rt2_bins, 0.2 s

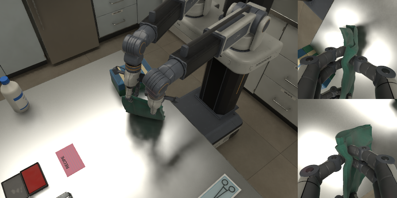R 654 153 1023, 16 8 -98, -78 -60 -18, 0, tips 0 -7 144, 12 7 145, -12 8 145. L 591 239 1020, -22 -27 -94, 75 57 -34, 0, tips 0 7 143, 12 -7 145, -12 -8 145. Camera 963 734 1810, -36 -53 -77, -82 57 0

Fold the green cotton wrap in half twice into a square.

0 131 131 122 128 126 128 255 128 128 128 128 128 128 128 128 128 132 131 124 128 128 128 255 128 128 128 128 128 128 128 128 128
